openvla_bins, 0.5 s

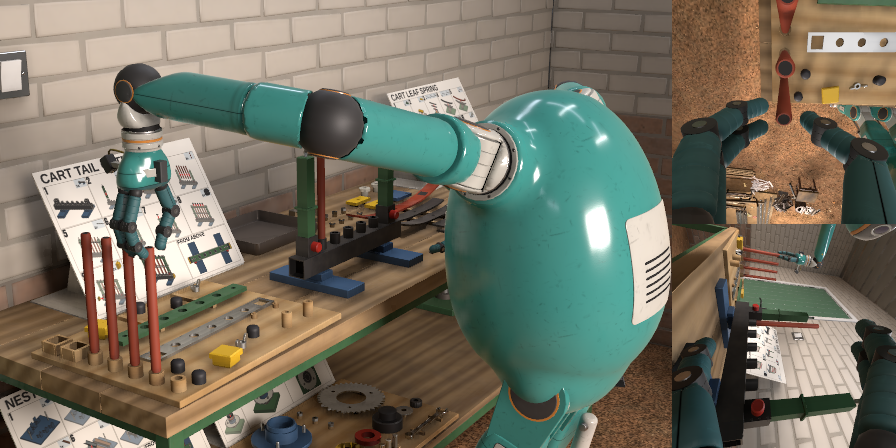R 235 -14 2076, -75 -3 -66, 28 -92 -28, 126, tips 0 -75 146, 12 74 147, -12 74 147. L -282 30 1465, 1 96 27, 58 -23 78, 29, tips 0 24 146, 12 -22 147, -12 -23 147. Base. Camera 1523, -1 -96 -28

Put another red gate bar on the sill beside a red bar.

128 128 128 128 128 128 255 128 128 128 128 128 128 128 128 128 127 134 129 128 128 128 57 128 128 128 128 128 128 128 128 128 128 128 128
